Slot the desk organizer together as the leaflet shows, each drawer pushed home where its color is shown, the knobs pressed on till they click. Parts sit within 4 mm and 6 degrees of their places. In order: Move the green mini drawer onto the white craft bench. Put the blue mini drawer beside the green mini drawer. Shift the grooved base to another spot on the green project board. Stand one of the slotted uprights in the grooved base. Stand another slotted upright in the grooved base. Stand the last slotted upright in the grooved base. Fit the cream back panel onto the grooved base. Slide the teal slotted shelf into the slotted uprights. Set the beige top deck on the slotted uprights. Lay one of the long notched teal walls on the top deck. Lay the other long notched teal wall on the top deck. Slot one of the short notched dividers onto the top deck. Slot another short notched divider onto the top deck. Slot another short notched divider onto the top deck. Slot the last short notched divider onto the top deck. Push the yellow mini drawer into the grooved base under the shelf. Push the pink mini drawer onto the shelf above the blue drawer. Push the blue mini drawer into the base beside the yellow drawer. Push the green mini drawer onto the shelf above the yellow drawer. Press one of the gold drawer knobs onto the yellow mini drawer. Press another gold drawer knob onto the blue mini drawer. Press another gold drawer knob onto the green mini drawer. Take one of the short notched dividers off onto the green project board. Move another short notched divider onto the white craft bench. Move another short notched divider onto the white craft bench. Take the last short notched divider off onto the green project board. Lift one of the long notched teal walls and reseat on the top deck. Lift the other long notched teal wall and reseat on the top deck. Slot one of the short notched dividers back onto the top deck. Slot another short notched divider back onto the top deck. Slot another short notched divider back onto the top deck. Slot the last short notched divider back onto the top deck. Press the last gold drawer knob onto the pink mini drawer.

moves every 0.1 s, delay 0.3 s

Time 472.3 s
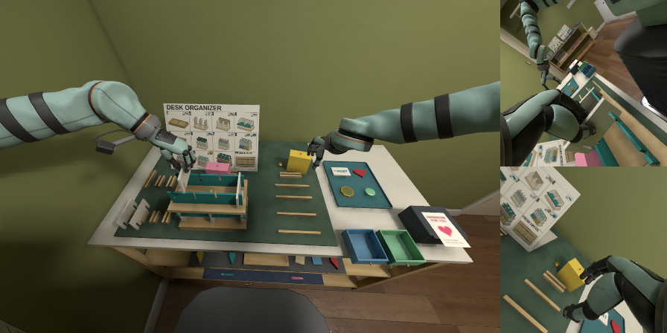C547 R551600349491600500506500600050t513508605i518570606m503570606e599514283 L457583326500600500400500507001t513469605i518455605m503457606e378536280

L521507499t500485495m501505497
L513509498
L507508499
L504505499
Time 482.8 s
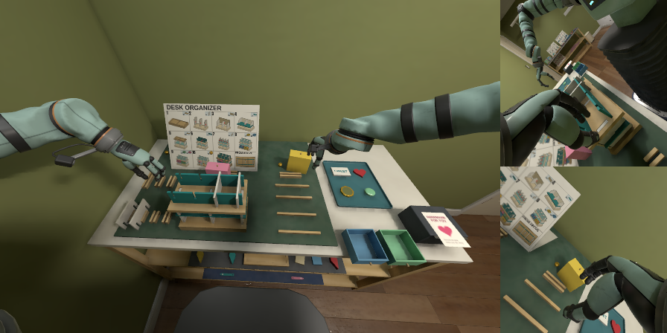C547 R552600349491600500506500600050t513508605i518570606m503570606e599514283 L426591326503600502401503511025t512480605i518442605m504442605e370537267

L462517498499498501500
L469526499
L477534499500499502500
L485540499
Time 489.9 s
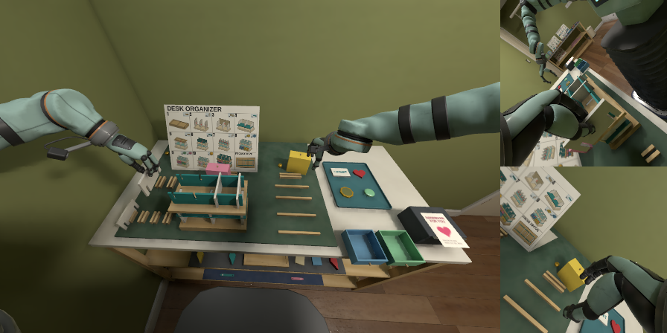C547 R552601350491600500506500600050t513508605i518570606m503570606e599515284 L430586327500600501400499507001t513467605i517454605m503454605e371536268

L535500501
Re498501501 L527503500e511502517
L519505500
L512506500t500485494
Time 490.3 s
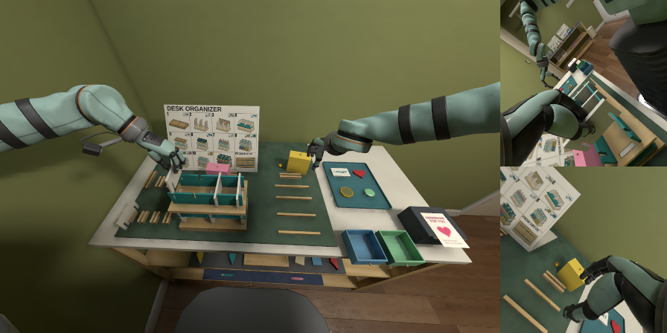C547 R552601350491600500506500600050t513508605i518570606m503570606e598515283 L448585328499600501400499507001t513467605i517454605m503454605e375538278

L507507499
L504506498
L503502498
L502500498
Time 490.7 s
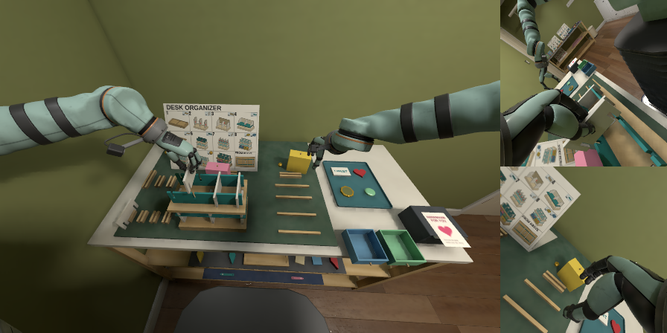C547 R551600349491600500506500600050t513508605i518570606m503570606e598514283 L457587328500600501400500507001t513467605i517454605m503454605e379538283

hold
hold
hold
hold
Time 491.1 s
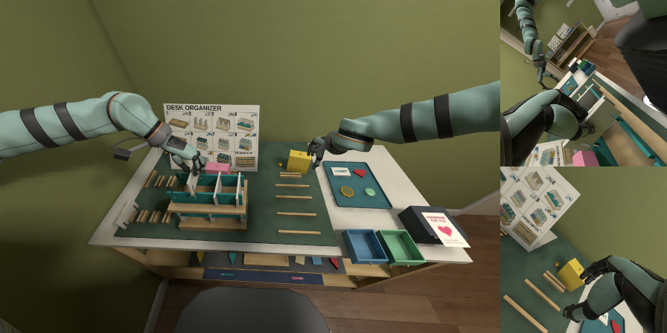C547 R551600349491600500506500600050t513508605i518570606m503570606e598514283 L458589328500600501400500507001t512467605i517454605m503454605e380539284

L500499499
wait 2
L500499498
L499499498501501499500
L499499498501502498500
L499500498501502497500
L499501498501502498500
L499502498501502499500
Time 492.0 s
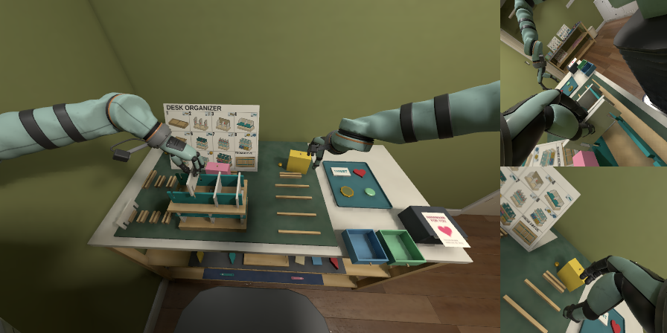C547 R551600349491600500506500600050t513508605i518570606m503570606e598514283 L458589327501600502400501508001t512467605i517454605m503454605e379540284

L500504499
L501504499
L501504498
L500504498
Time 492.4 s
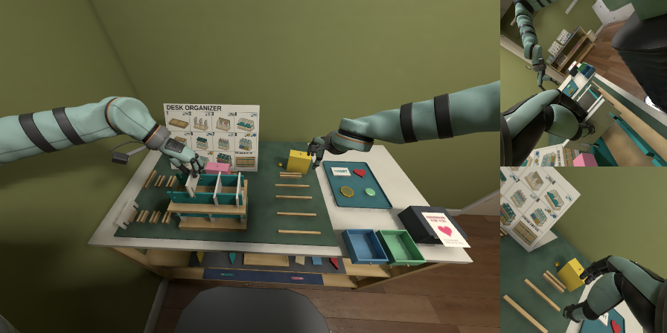C547 R552600349491600500506500600050t513508605i518570606m503570606e598514283 L457591327504600503401504511001t512467605i517454605m503454605e379541283

L500503499
L500504499
L500504499
L500504499
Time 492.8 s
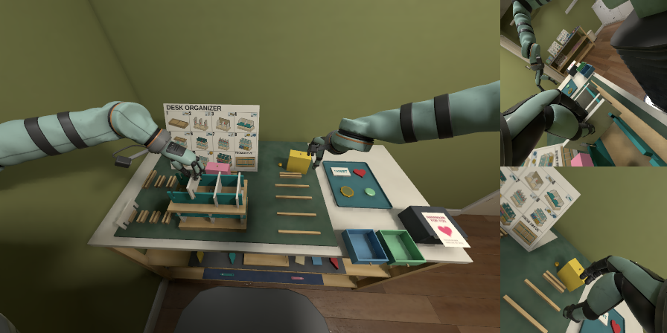C547 R551600349491600500506500600050t513508605i518570606m503570606e598514283 L457593327504600503401504511001t512467605i517454605m503454605e379542283

L501504499
L501504499
hold
hold
